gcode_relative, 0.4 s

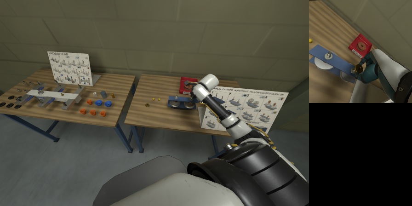R 446 -482 153, 0 0 -100, 86 -50 0, 15, tips 15 26 124, 15 66 125, 7 45 62, -11 43 56, -22 42 51. Base. Head -22 50. Camera 62 -35 692, 60 -24 -77, -37 -93 0

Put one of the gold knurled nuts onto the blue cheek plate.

G91 G1 X-0.3 Y0.2 Z-3.3 A0.0 B0.0 C0.0 S0.0
